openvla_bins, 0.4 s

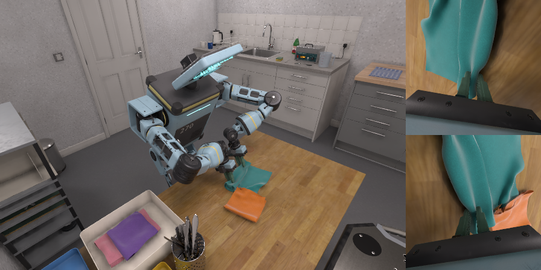R 154 250 1216, 36 88 30, 74 -7 -67, 14. L 233 179 1319, 37 88 30, -73 8 67, 15. Base. Camera 1651, -4 -84 -54

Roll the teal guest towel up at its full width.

132 114 114 148 112 152 23 132 115 115 148 112 151 25 128 128 128
